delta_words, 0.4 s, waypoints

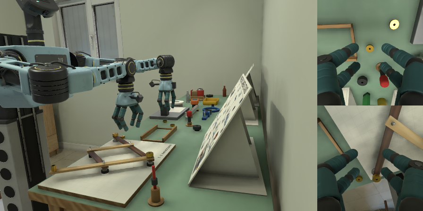R -129 246 858, 0 100 0, -72 0 -69, 38, tips 19 -27 131, 19 27 131, -19 27 131, -19 -27 131. L 31 234 1118, -1 100 0, 42 0 91, 36, tips 19 26 131, 19 -26 131, -19 -26 131, -19 26 131. Base. Camera 326, -1 20 98, 100 5 0

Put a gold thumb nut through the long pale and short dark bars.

R left 12 down 3 away 29 ccw 26 open 1t500500500i500500500m500500500r500500500 L right 0 open 1t500500500i500501500m500500500r500501501 B500500500
